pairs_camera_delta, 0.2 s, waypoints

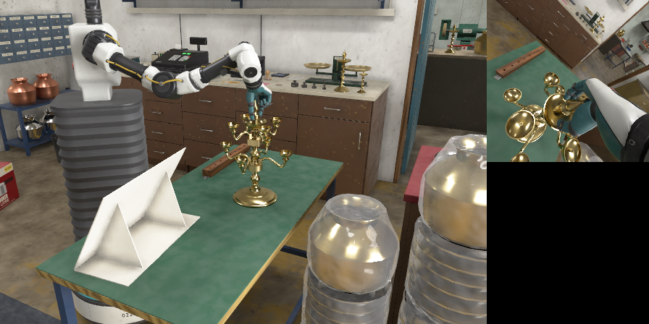R 43 -173 1521, 0 93 37, 36 -35 86, 44, tips 15 17 124, 23 76 125, 6 77 125, -10 41 66, -22 40 59. Base. Camera 740, -1 -93 -37

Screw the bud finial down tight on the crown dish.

position x=+0 y=+0 z=+0 grip=-10 thumb thumb_x=+0 thumb_y=+5 thumb_z=+0 index index_x=+0 index_y=-5 index_z=+0 middle middle_x=+0 middle_y=-5 middle_z=+0 ring ring_x=+0 ring_y=+0 ring_z=+0 little little_x=+0 little_y=+0 little_z=-1 | base forward=+0 left=+0 turn_left=+0.0
